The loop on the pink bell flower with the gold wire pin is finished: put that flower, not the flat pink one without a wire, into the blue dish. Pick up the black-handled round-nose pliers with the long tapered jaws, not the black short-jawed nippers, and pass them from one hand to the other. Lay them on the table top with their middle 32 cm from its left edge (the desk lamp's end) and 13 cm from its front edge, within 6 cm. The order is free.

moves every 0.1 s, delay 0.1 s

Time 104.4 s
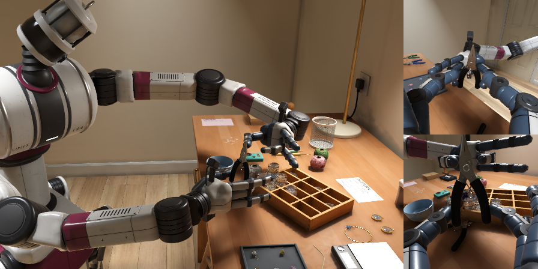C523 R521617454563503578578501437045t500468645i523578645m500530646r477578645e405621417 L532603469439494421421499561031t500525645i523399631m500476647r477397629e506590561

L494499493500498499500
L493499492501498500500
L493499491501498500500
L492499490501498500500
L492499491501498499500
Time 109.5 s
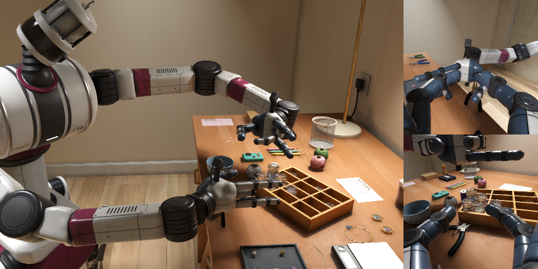C523 R524618456563503578578501437039t500471645i523600631m500527647r477600631e408619420 L529597471445498416416498555026t500522645i523398629m500479646r477398629e504585573

R503501503 L504494511
R503500503 L504495510
R503500502 L504496509
L503496507
R501500500 L502497505
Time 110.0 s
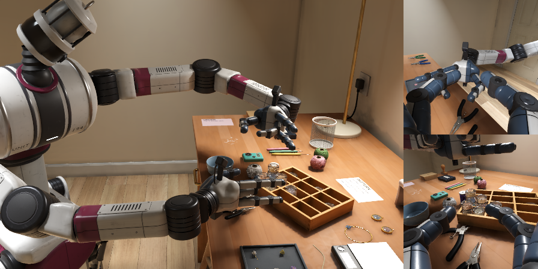C523 R526618457563503578578501437039t500471645i523600631m500527647r477600631e409618421 L531594475446498416416498555026t500522645i523398629m500479646r477398629e503584575

R501500500 L500498503
hold
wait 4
L500499500
R500499500
hold
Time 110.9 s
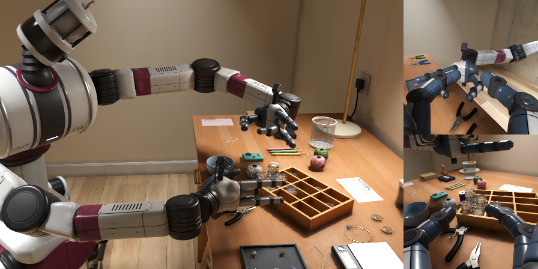C523 R526618457563503578578501437039t500471645i523600631m500527647r477600631e409618422 L531594477445498416416498555026t500522645i523398629m500479646r477398629e503584575

hold
Rm500501500 Lt500501500
R500500500499500501500t500491500m500509500 L501500500502499500500t500503500m500497500
R500500500498501502500t500489500m500511500 L501500500503499500500
R499500500497502504500 L501499501505498501500
R499500499496502505500 L502499501507497501500
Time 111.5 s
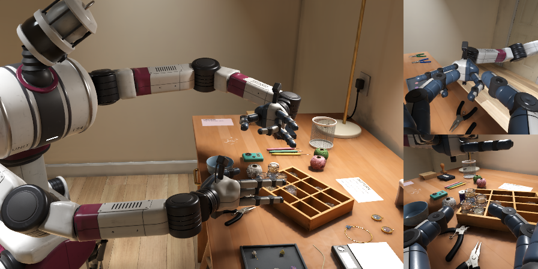C523 R526618458563506577577501437053t500464645i523600631m500535647r477600631e409617420 L531594477446500416416497554030t500525645i523398629m500477647r477398629e503583576

R498500500495502506500 L503499500509496500500
R497501499494503506500t500499500 L503499499510496500500
R497501499493503507500 L503498500511495501500
R498501498493503507500 L503498500511495501500
R498501499494502507500 L503499500511496501500
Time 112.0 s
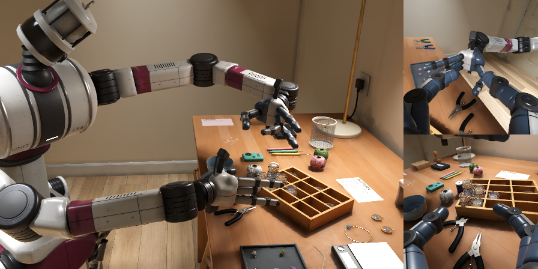C523 R525619457565520573574504433060t500461645i523601631m500538647r477600631e407613415 L533593476452513413412488547031t500525645i523398629m500476647r477398629e501579579

R498503498494502507500 L503499499511496500500
R498503499493503507500 L502499499511495500500
R497503499493503507500 L502498501510495500500
R497503499494503507500 L503497501510496501500
R497504499494503507500 L503498500511496501500
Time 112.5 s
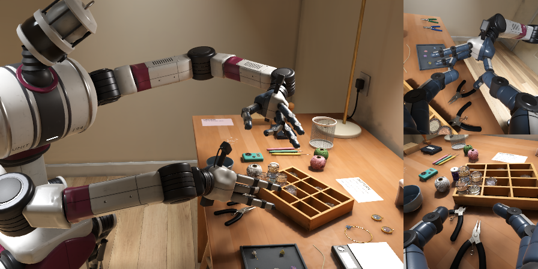C523 R523620456565536567570505429060t500461645i523601631m500538647r477600631e406605410 L534593476459530414409479536031t500525645i523398629m500476647r477398629e500574581

R497504500493502507500 L503498499511496500500
R498504500493502507500 L502498500511495500500e499495500
R498505500493503507500 L502498499511495501500
R498506499493503507500 L503499499510496501500e500498497
R497505498494503507500 L502497499510496500500
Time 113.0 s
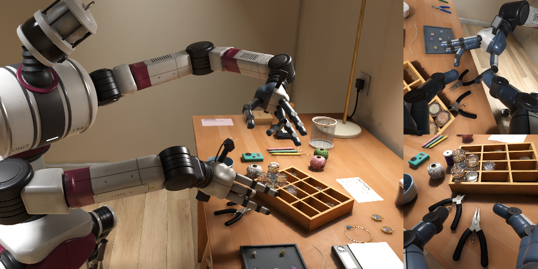C523 R522623456563552558565505425060t500461645i523601631m500538647r477600631e407597409 L536593476466546418407472523031t500525645i523398629m500476647r477398629e500570580

R497505499494503507500 L502499500511496500500e501495494
R497507499494503508500 L503500499511496501500e502499493
R497507498493503508500 L504500499511495501500
R496506498493502507500 L503498500511495500500e501497493
R496505499493502507500 L502497500510496500500
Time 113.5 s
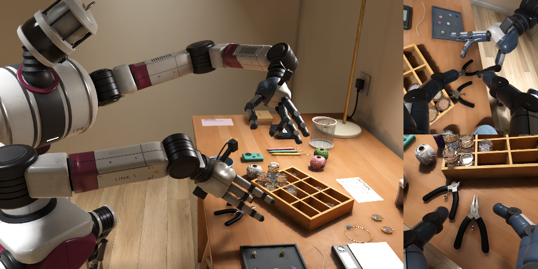C523 R520627454557566548560505420060t500461645i523601631m500538647r477600631e409589411 L538593476471561427406467510031t500525645i523398629m500476647r477398629e500568577

R497507499493503507500 L503500499510496501500
R498508499494503507500 L503501498511496501500e501494488
R498506499494503507500 L502499498511496500500
R498507500493503507500 L502498499511496500500
R498507499493503507500e507496512 L503498500511495501500
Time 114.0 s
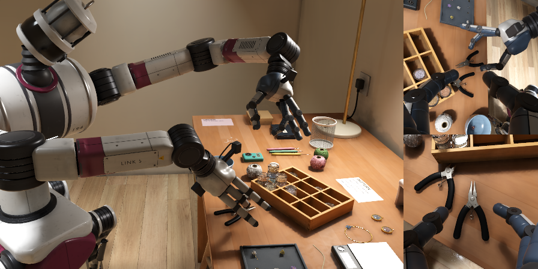C523 R518630454550578537556504417060t500461645i523601631m500538647r477600631e412583415 L539593476476575438406466496031t500525645i523398629m500476647r477398629e501565571

R498507498494503507500 L503499499511495501500
R497508499494503508500 L503499499511496500500
R497508499495503508500 L503499499510496500500
R497509499496502507500 L502499499509496501500
R497509499496502506500 L502500499508497501500
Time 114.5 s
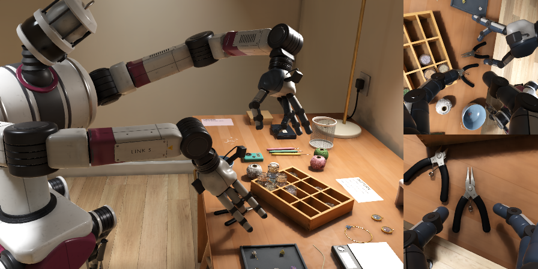C523 R517634453540588526551502414060t500461645i523601631m500538647r477600631e416581422 L541593477480585452407468481031t500525645i523398629m500476647r477398629e500559563

R497508499496502505500 L502500499507498500500
R498505499 L501499500505498500500
R500502499499501501500
hold
hold
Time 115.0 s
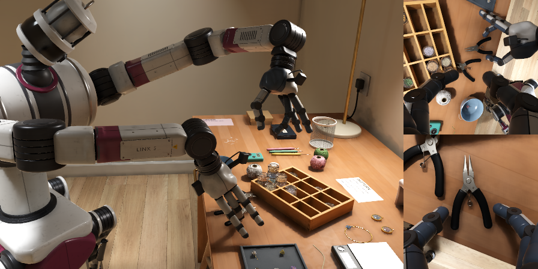C523 R515638452534592520548502412060t500461645i523601631m500538647r477600631e418581426 L542593477481590460408469474031t500525645i523398629m500476647r477398629e500556557

hold
R500501501
R501502501
R501503501501500499500
R501503501
R501503501
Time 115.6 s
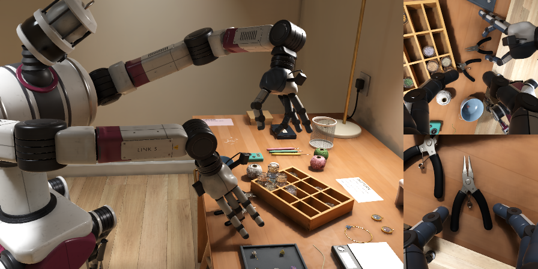C523 R516639452535591521548502412060t500461645i523601631m500538647r477600631e418581426 L542593477481590460408469474031t500525645i523398629m500476647r477398629e500556558

R501503501500500499500 L500500500
hold
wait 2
Rt500504500i500502498m500496500r500502498
Rt500503500m500497500
Rt500504499i500501499m500494499r500501499
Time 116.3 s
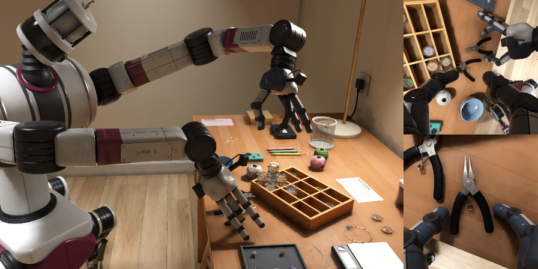C523 R516640453536591521548501412059t500461645i523601631m500538647r477600631e417582426 L542593476481590460408469474031t500525645i523398629m500476647r477398629e500556558

Rt500503500i500502498m500497500r500503497
Rt500505500m500495500
Ri500503497m500496500
Rt500505500m500495500
Rt500501500m500498500
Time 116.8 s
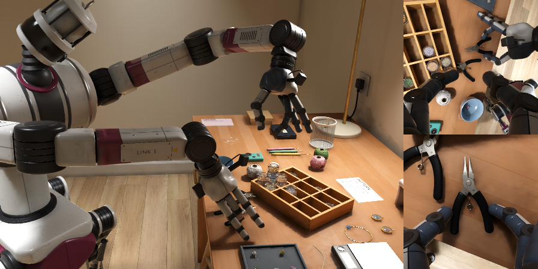C523 R516640453536591521548501412047t500467645i523599632m500531646r477599632e417582426 L542593476481590460408469474031t500525645i523398629m500476647r477398629e500556558

R501501500t500503500i500501499m500494499r500501499
R501502500i500499501r500499501
R501502501t500505499i500497502m500493499r500497502
Rt500505499i500497502r500497502
Rt500505499i500497502r500497502
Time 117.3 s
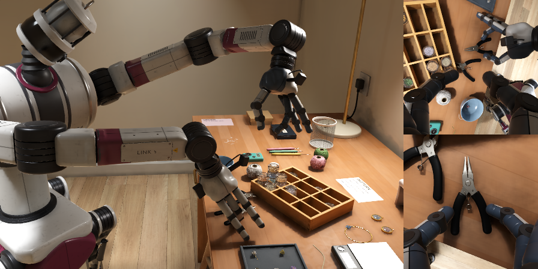C523 R516640453536591521548501412042t500468645i523597634m500528646r477597634e418582426 L542593477481590460408469474031t500525645i523398629m500476647r477398629e500556558

R500503500t500505499i500495504m500495499r500495504
Ri500494504r500494504
R500502500i500496503r500496503
Rt500504500i500499500r500499500
Ri500499500r500499501
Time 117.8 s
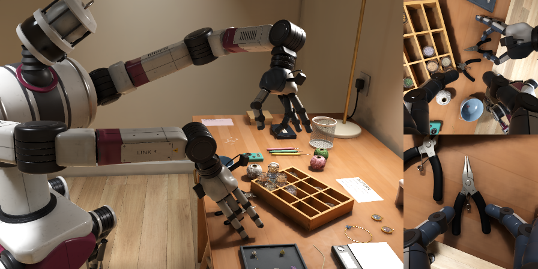C523 R516640453536591521548501412040t500469644i523590639m500527646r477590639e418582426 L542593477481590460408469474031t500525645i523398629m500476647r477398629e500556558

R500503500
Ri500497502r500498501
Rr500501499
hold
R500502500r500499500
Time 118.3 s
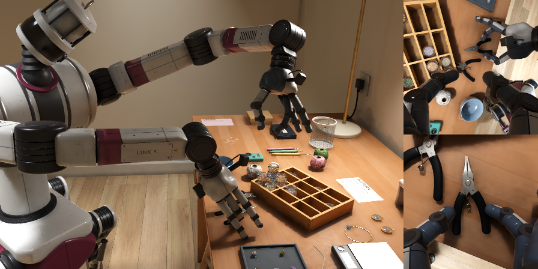C523 R516640453536591521548502412040t500470645i523587641m500527646r477590639e418582426 L542593477481590460408469474031t500525645i523398629m500476647r477398629e500556558

hold
Ri500499500r500497502
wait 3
R499503500500501501500
R498503500500502501500
R497502500500503502500
R496503500499504502500
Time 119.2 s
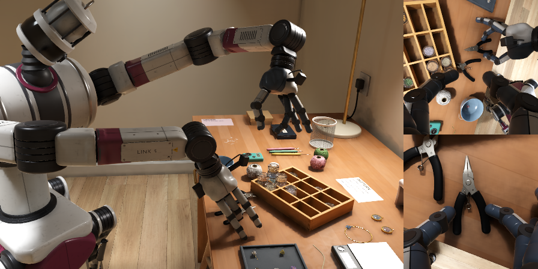C523 R516640453536591520546502411039t500470645i523586641m500527646r477588640e418581426 L542593477481590460408469474031t500525645i523398629m500476647r477398629e500556558

R495503500499505502500
R494503499499506503500
R494504499499506503500
R494504500499506503500
R494504499499506503500
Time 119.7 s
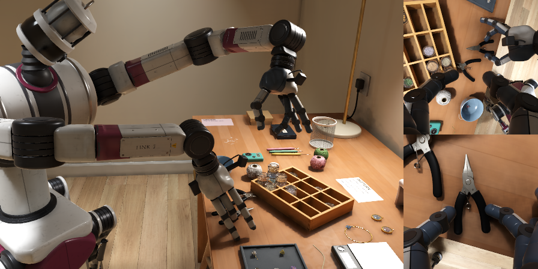C523 R513640453534593516537502407038t500471645i523586641m500527646r477588640e417579425 L542593477481590460408469474031t500525645i523398629m500476647r477398629e500556558

R494504499499505503500
R494504499499505503500
R494504499499506504500
R494505499499506504500
R494504499499505503500
